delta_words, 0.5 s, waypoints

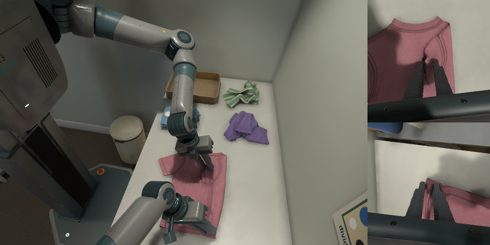R 76 746 201, 57 82 -11, -80 58 17, 18. L 90 745 435, 41 91 -8, 89 -42 -18, 19. Base. Camera 772, -1 74 67, 100 1 0

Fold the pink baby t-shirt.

R left 12 up 23 away 3 tipaway 1 tipleft 3 open 6 L left 7 up 25 tipaway 1 tipleft 2 open 7 B500500500
